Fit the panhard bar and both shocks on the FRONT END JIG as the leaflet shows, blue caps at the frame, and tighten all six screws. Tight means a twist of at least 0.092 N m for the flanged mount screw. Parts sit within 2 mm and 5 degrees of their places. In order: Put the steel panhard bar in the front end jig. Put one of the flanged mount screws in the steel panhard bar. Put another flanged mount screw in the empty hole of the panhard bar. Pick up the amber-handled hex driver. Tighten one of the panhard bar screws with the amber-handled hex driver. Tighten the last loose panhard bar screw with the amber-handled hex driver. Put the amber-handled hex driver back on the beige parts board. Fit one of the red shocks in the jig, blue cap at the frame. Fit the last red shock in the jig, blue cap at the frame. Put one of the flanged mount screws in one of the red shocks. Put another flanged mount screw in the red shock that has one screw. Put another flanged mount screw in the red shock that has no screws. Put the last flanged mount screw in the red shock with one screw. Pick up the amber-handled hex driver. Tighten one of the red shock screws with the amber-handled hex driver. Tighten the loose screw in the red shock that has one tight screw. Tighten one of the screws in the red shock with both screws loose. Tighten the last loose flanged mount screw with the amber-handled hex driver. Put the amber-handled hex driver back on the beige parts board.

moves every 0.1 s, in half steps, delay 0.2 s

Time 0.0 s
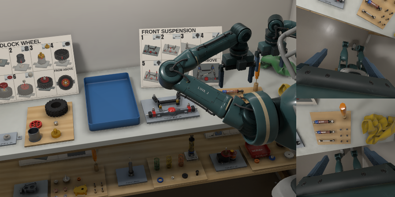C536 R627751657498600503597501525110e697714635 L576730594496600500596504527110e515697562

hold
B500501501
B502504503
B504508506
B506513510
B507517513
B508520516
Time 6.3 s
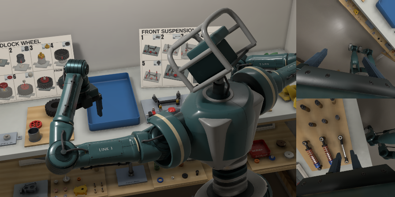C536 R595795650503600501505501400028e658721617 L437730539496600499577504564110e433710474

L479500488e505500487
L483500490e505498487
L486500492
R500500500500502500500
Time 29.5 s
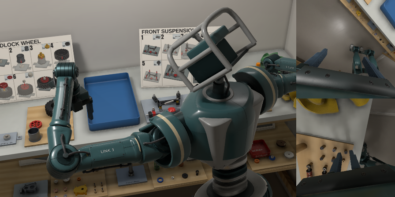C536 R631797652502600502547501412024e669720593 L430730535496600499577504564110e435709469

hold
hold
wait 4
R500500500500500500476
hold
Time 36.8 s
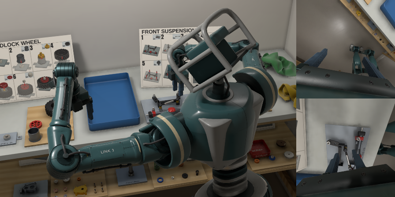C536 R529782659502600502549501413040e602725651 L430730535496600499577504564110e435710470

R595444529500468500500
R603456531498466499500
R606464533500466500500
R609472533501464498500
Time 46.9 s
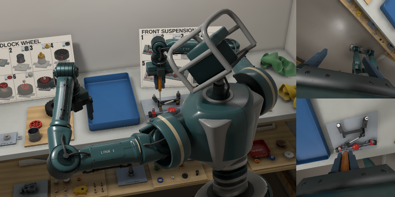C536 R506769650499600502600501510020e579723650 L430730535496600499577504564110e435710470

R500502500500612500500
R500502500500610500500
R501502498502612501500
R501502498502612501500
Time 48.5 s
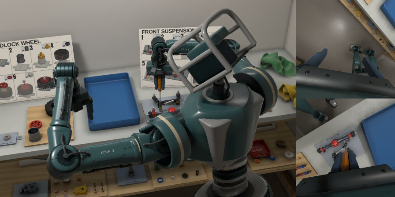C536 R504769645501600496401501515020e580724650 L430730534496600499577504564110e435710470

R499500502503612499500
R499500502500604500500
R499494502500566500500
R500488500500516500500
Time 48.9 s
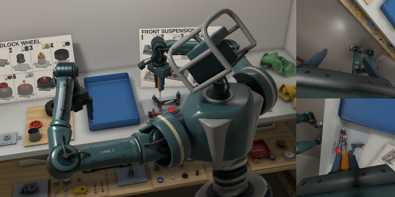C536 R503769647498600497445501584020e579724650 L430730534496600499577504564110e435710470

R501488498500456500500
R501490498502408501500
R501500498500390500500
R502502501500388500500
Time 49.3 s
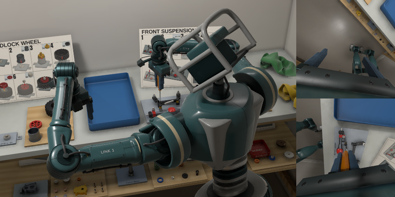C536 R503768647498600497441501580020e579724650 L430730534496600499577504564110e435710470

R503502499500388500500
R503500499500386500500
R502500501500384500500
R502500501500386500500
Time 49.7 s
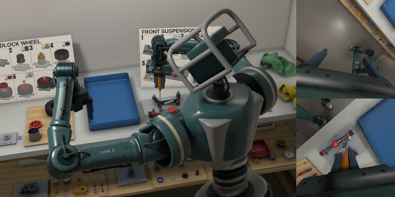C536 R504768645501600497400501508020e579724650 L430730535496600499577504564110e435710470

R502500501500388500500
R502500501500386500500e506490501
R501500503500386500500
R501498503499386502500
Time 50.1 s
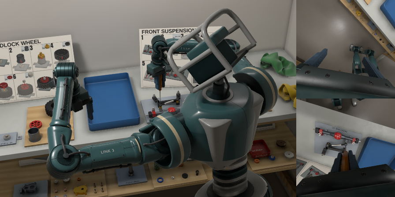C536 R506768645503600498429501429020e580724650 L430730535496600499577504564110e435710470

R499500502499386502500
R499500502502386501500
R500500500502386501500
R498498499500386500500
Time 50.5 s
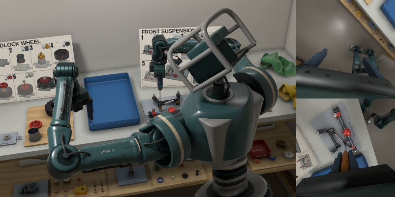C536 R507768647503600500497500400020e580723650 L430730535496600499577504564110e435710469

R497500501500386500500
R497500501500386500500
R499500502500386500500
R499500502500386500500
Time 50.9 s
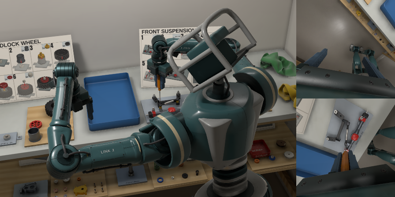C536 R507768649501600503581501441020e580723650 L430730535496600499577504564110e435710469

R498500499500386500500
R498500499500386500500
R498500499500384500500
R499500497500386500500
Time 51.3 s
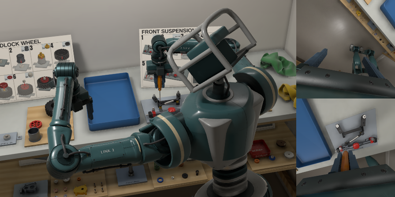C536 R506768650498600502597501523020e580723650 L430730535496600499577504564110e435710469

R499500497500386500500
R499500497500394500500
R500500500500434500500
R500500500500476500500
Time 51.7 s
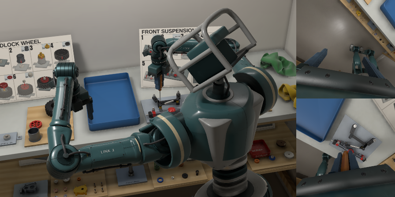C536 R504768649497600500546501589020e579723650 L430730535496600499577504564110e435710469

hold
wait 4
R502506501
R502512501500508500500
R502508501500546500500
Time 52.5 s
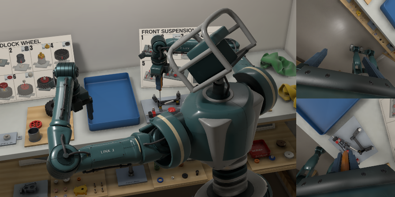C536 R503768649497600499528501596020e579723650 L430730535496600499577504564110e435710469

R502502501500590500500
R502502501498610499500
R501502503498614499500
R502502501498614499500e502492501
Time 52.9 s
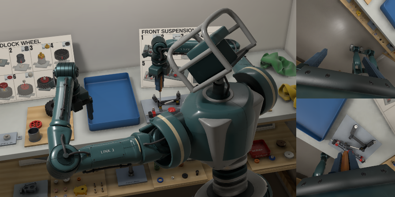C536 R504769650497600501559501581020e580724650 L430730535496600499577504564110e435710469

R500502500501614498500
R500502500501614498500
R502502501500614500500
R502502501499614502500
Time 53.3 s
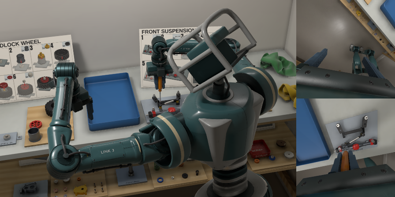C536 R506770650499600503600501508020e580723650 L430730534496600499577504564110e435710469

R500502500500614500500
R500502500500614500500
R500502500502614501500
R500502500502614501500
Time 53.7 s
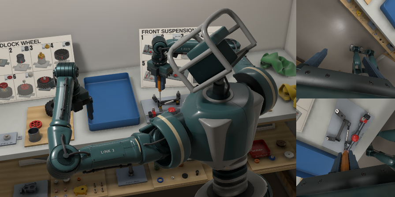C536 R508770648502600502570500429020e580723650 L430730535496600499577504564110e435710469

R498502499500614500500
R497502501500614500500
R498502499503614499500
R498502499503614499500
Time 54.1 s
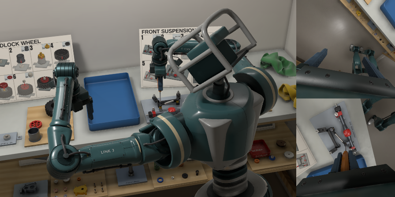C536 R508770646503600500492500400020e580724650 L430730534496600499577504564110e435710469

R497502501502614501500
R499502502500614500500
R497502501500614500500
R497500501503614499500
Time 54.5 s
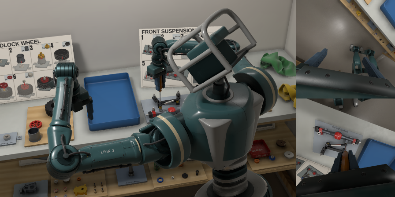C536 R506770645503600497419501441020e580725650 L430730534496600499577504564110e435710469

R497500501503614499500
R499500502500614500500
R499502502500614500500
R499502502500614500500
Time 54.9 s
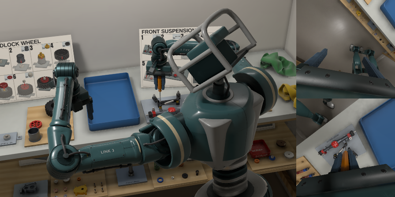C536 R504770646500600497403501524020e579725650 L430730534496600499577504564110e435710469

R499500502501606498500
R499496502501566498500
R499492502500516500500
R502490501500456500500
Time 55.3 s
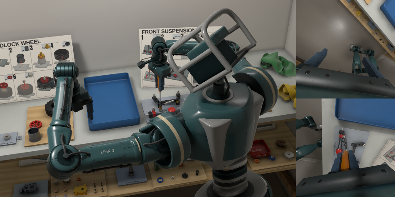C536 R503770647498600497453501588020e579726650 L430730534496600499577504564110e435710469

R503490499502410501500
R503496499502390501500
R503500499500386500500
R503500499500386500500
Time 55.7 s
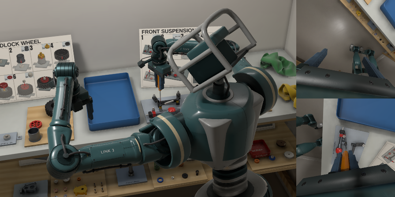C536 R503768647498600497433501574020e579725650 L430730535496600499577504564110e435710470

R501500498500386500500e502488501
R500500500500386500500
R501498503500388500500
R502500501500388500500
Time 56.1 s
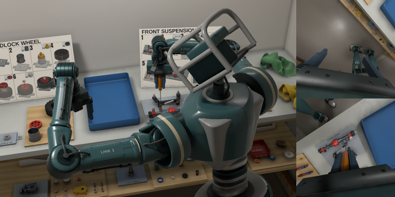C536 R505768645501600497400501497020e580724650 L430730535496600499577504564110e435710470

R502500501499386502500
R501500503499386502500
R499500502500386500500
R499500502502386501500
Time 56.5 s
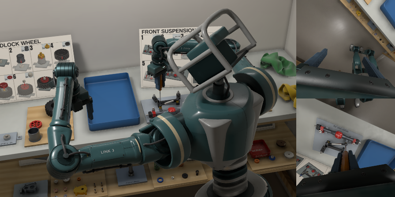C536 R506768646503600499437501422020e580724650 L430730535496600499577504564110e435710470

R499500502500386500500
R499500502500386500500
R498502499500386500500
R498500499500386500500
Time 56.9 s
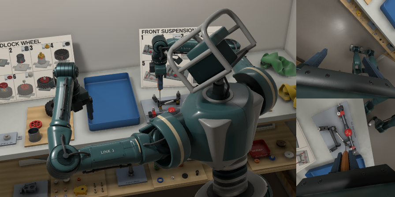C536 R508768647503600501518501402020e580724650 L430730535496600499577504564110e435710470

R497500501500386500500
R499500502500386500500
R500500500500386500500
R498500499500386500500
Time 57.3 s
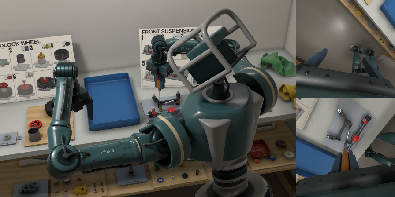C536 R507768649501600503587501451020e579724650 L430730535496600499577504564110e435710470

R498500499500386500500
R498500499500386500500
R499498497500386500500
R499498497500386500500
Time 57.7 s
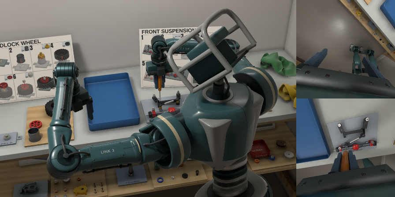C536 R505768650498600502594501534020e579724650 L430730535496600499577504564110e435710470

R500498500500394500500
R500500500500434500500
hold
R500500500500496500500
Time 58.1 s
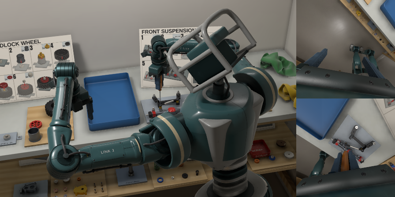C536 R504768649497600500538501593020e579724650 L430730535496600499577504564110e435710470

hold
hold
hold
hold
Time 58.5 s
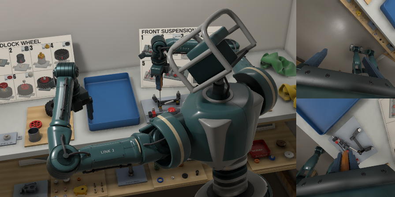C536 R503768649497600500527501596020e579724650 L430730535496600499577504564110e435710470

R501506498
R501512498500508500500
R502510501500548500500
R502506501500590500500
R502504501498610499500e500498500
R502504501498614499500
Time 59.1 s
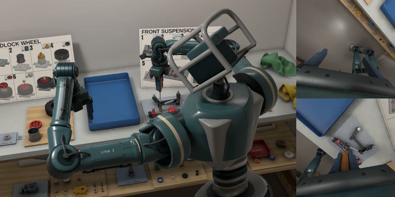C536 R504770649497600500542501591020e579724650 L430730535496600499577504564110e435710470

R502504501498614499500
R502502501500614500500
R502502501500616500500
R502502501500616500500
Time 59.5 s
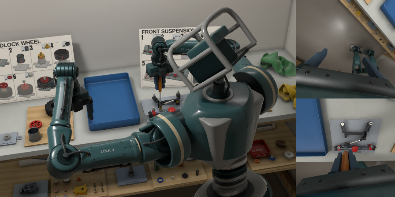C536 R506770650498600502596501529020e580724650 L430730534496600499577504564110e435709469

R502502501500614500500
R503502499500614500500
R503502499500614500500
R501502498500614500500e502494501
